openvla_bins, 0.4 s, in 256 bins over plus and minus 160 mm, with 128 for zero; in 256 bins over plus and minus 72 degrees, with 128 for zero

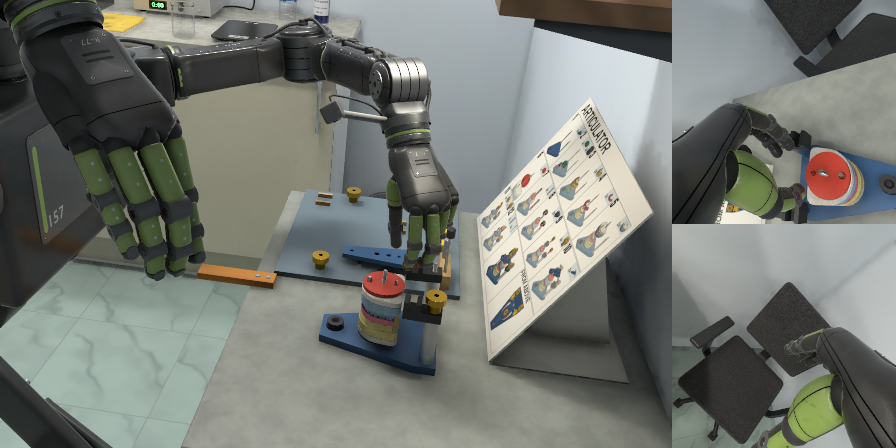R -146 -4 524, -7 87 49, 73 38 -57, 96, tips 15 -12 123, 21 106 124, 4 106 125, -13 107 122, -28 104 102. L 93 34 946, -8 86 50, -37 -49 79, 37, tips 15 -21 125, 24 -72 126, 6 -73 125, -10 -40 66, -22 -39 59. Base. Camera 645, 7 -87 -49

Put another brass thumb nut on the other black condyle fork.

128 128 128 128 128 128 255 128 128 128 128 128 128 128 128 128 128 128 128 128 128 128 88 109 186 129 115 119 97 128 128 128 128 128 128 128 128 128 128 128 128 128 128 128 128 128 128
